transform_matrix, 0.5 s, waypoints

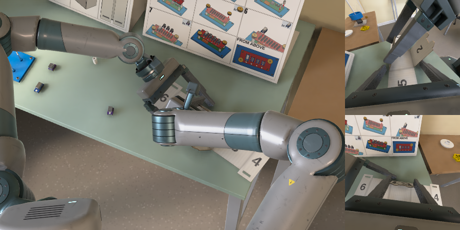R 584 79 69, 68 0 -74, 0 -100 -1, 80. L 554 121 17, 0 -79 -62, -100 0 0, 119. Base. Camera 53 -283 1284, 33 32 -89, 62 -79 -5
right matrix: 0.737 -0.002 0.676 0.584 -0.006 -1.000 0.004 0.079 0.676 -0.007 -0.737 0.069; gripper: 0.080
left matrix: -0.001 -1.000 -0.003 0.554 -0.617 0.003 -0.787 0.121 0.787 0.001 -0.617 0.017; gripper: 0.119
base: 0.000 0.000 0.000

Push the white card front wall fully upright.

right matrix: 0.737 -0.002 0.676 0.584 -0.005 -1.000 0.002 0.079 0.676 -0.005 -0.737 0.069; gripper: 0.077
left matrix: -0.005 -1.000 0.000 0.560 -0.616 0.003 -0.788 0.109 0.788 -0.003 -0.616 0.017; gripper: 0.112
